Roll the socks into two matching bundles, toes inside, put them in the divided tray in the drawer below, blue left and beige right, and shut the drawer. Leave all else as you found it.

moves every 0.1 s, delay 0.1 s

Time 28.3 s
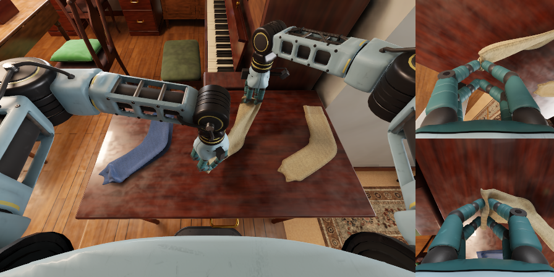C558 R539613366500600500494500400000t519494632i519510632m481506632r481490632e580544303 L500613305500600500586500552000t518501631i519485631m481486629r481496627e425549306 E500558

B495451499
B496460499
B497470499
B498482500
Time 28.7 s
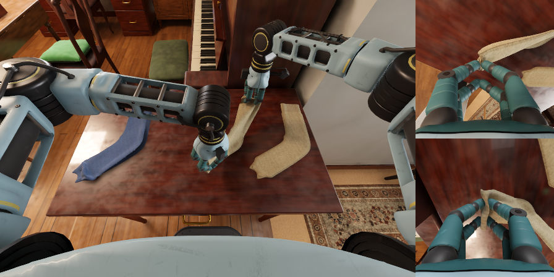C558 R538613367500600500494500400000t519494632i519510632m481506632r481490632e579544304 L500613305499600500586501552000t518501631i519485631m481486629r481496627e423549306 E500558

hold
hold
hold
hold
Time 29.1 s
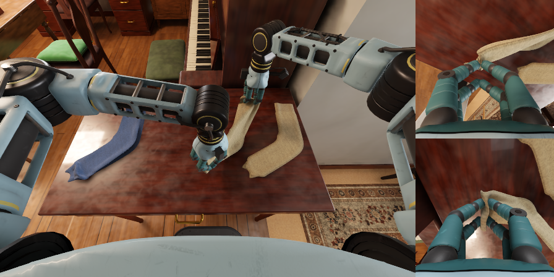C558 R538613367500600500494500400000t519494632i519510632m481506632r481490632e579544303 L500613305500600500586500552000t518501631i519485631m481486629r481496627e424549306 E500558

hold
hold
hold
hold
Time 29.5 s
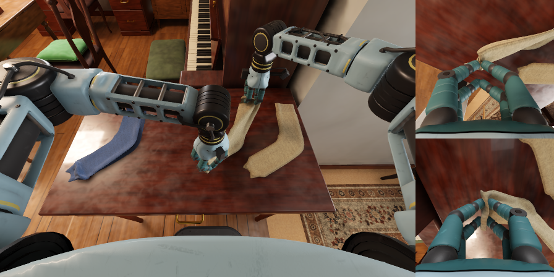C558 R539613366500600500494500400000t519494632i519510632m481506632r481490632e580544303 L500613305500600500586500552000t518501631i519485631m481486629r481496627e424549306 E500558

hold
hold
hold
hold
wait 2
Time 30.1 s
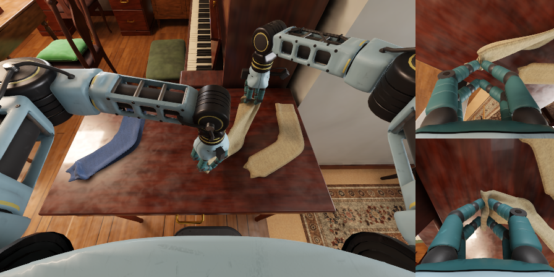C558 R539613366500600500494500400000t519494632i519510632m481506632r481490632e580544303 L500613305500600500586500552000t518501631i519485631m481486629r481496627e425549306 E500558

R523499498 L521500497500500496500
R546499498 L542500496501500491500
R563499498 L558499495501501488500
R568500497500501500500e533499482 L563499494501501487500
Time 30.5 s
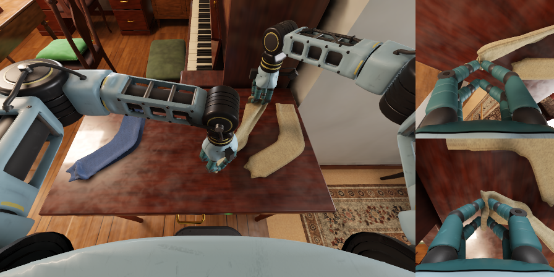C558 R548613366500600500494500400000t519494632i519510632m481506632r481490632e585544301 L509613305506600500586495551000t518501631i519485631m481486629r481496627e429550306 E500558

R568499497e529498483 L563499494501501486500
R566499497 L561499494501501486500
R566498498 L561499494501501486500
R564500498 L560500494502500486500
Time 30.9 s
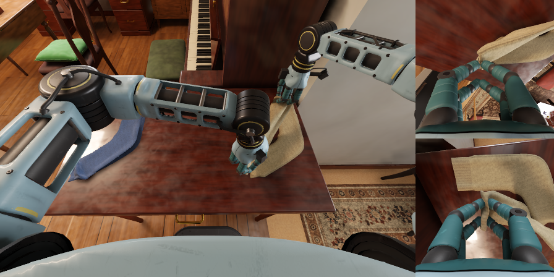C558 R571613366500600500493500400000t519494632i519510632m481506632r481490632e596544295 L531613303520598500585482550000t518501631i519485631m481486629r481496627e442554307 E500558

R559503498500501499500 L555503495502500487500
R550507499 L547507496502500489500
R534513501 L533513499
R519519503 L520519501
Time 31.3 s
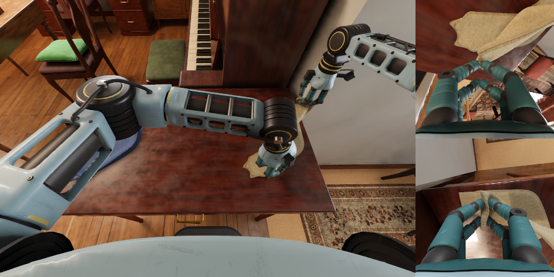C558 R591615366500600500492500400000t519494632i519510632m481506632r481490632e601546291 L550614302533595501582471550000t518501631i519485631m481486629r481496627e454557305 E500558

R503524505e488510510 L505524504501500501500
R492527508 L493527507501500504500
R483526510 L485527510501500508500
R479524511 L481525512501499509500
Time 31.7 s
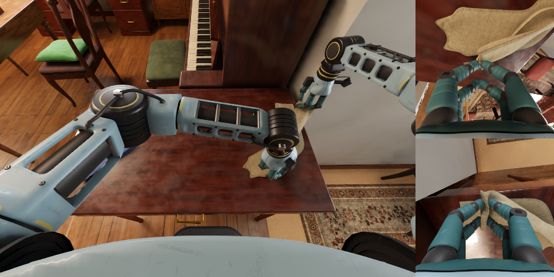C558 R593624368500600499492499400000t519494632i519510632m481506632r481490632e598549293 L552623304531595502583472549000t518501631i519485631m481486629r481496627e459561303 E500558

R478522511 L479522511500500510500
R479521511 L479520511500500510500
R480519510 L480518511500500509500
R483517508 L483516510500500508500
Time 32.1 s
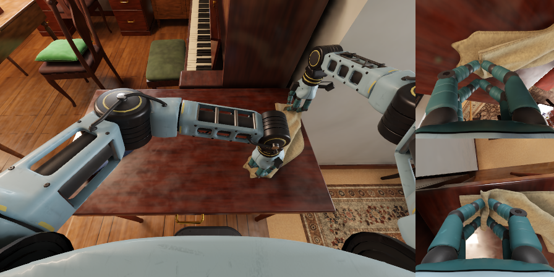C558 R586632373500600499492499400000t519494632i519510632m481506632r481490632e590555298 L545631308519598502585482549000t518501631i519485631m481486629r481496627e459562302 E500558

R488511505 L488511507
R494505502 L494505502500500503500
hold
R499500498501500500500
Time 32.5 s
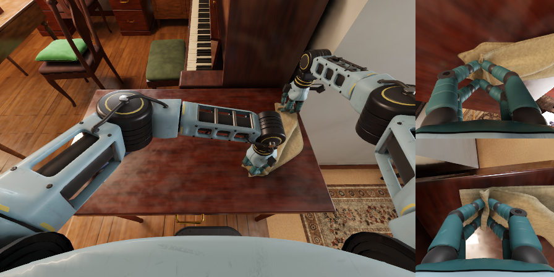C558 R583636375500600500492500400000t519494632i519510632m481506632r481490632e583558301 L541635310513599502586487549000t518501631i519485631m481486629r481496627e460563302 E500558

L499500499
hold
hold
hold
hold
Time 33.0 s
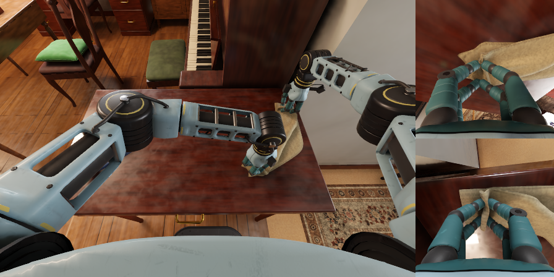C558 R583636375500600500492500400000t519494632i519510632m481506632r481490632e583558301 L541635310513599502586488549000t518501631i519485631m481486629r481496627e460563302 E500558

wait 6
R499498499 L499499499
Rt500520487i500469480m500472480r500530481 Lt500484488i500530483m500522488r500483487
R499497499t500494498i500497496m500500496r500503496 L499497499t500510499i500505496m500500499r500511501
R499495498t500473500i500525500m500529500r500474500 L499495499t500534501i500479500m500477502r500534505
R499490498t500468500i500534500m500537500r500466500 L499491499t500539501i500470501m500470503r500540505
R499485497t500470500i500534500m500536500r500466500 L499486499t500531500i500470501m500473502r500537502
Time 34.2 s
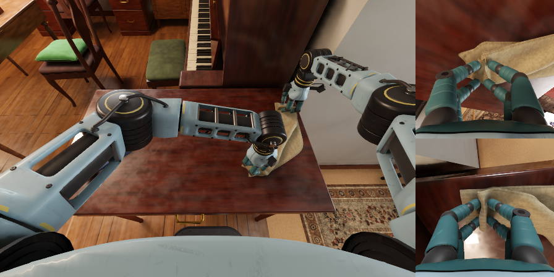C558 R583635375500600500492500400023t519480632i519519632m481518632r481481631e584558301 L541634310513599502586488549025t518521632i519479630m481478630r481513630e460563302 E500558

R499477498i500518499m500519499r500482499 L499478499i500484500
R498470496500501500500t500493499m500507499r500493499 L495471499
R491464486500506500500i500501500m500501500r500499500e522476492 L480468498500499501500
R483463474500512500500e532471484 L461468498r500502500
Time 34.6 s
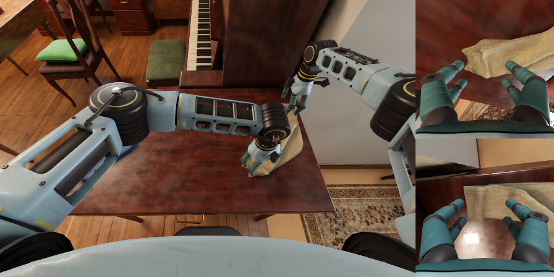C558 R582627374500600501491501400070t519457631i519543631m481543631r481457631e587554300 L540626310513599502586487550069t518543631i519457631m481458631r481542631e458560303 E500558

R475470462499516500500 L447474497500499502500
R470479454499518501500 L440480497499499502500
R468486451499520501500 L437487497499499502500
R468490450499521501500 L437490497499498502500
